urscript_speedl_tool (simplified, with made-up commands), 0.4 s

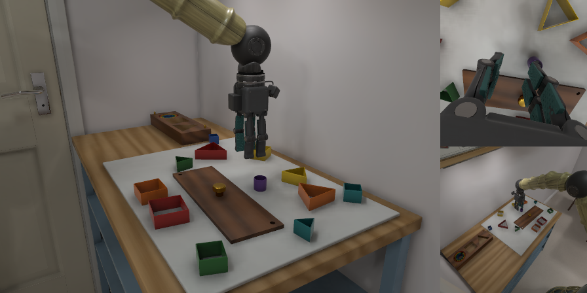R 66 259 755, 0 100 0, 33 0 -95, 44. Base. Camera 358, -1 32 95, 100 2 0

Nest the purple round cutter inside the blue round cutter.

speedl(in_tool([0.014, 0.104, 0.051, 0.00, 0.00, 0.00]), a=5)
rq_move(155)
set_base([0.000, 0.000, 0.000])
